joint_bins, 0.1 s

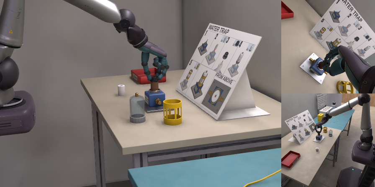R joints 19 20 17 102 8 23 -21, 581 2 114, 0 0 -100, 98 18 -1, 20, tips 15 29 125, 25 62 125, 6 65 126, -10 43 56, -22 42 51. Torso joints 598. Base. Camera 137 -1566 494, 23 94 -26, 97 -25 -3

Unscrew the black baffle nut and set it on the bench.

142 134 142 122 135 139 101 12 128 128 128 128 128 128 128 128 128 128 128 128 128 128 128 128 128 128 128
